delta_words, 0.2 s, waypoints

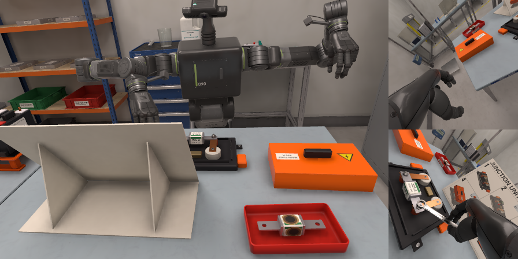R -165 376 704, -5 99 -11, 44 -8 -89, 9, tips 15 37 123, 23 61 124, 6 61 125, -10 43 56, -22 42 51. L 489 274 902, 0 100 0, 1 0 100, 58, tips 15 -10 124, 24 -83 125, 7 -83 125, -10 -41 66, -21 -39 59. Base. Camera 467, -4 46 89, 100 8 0

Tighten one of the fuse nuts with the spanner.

R right 2 down 5 tipnear 1 tipleft 3 close 9t501515494i499492497m500491496r500499500l500500500 L right 0 open 1t500500500i500500500m500500500r500500500l500500500 B500500500
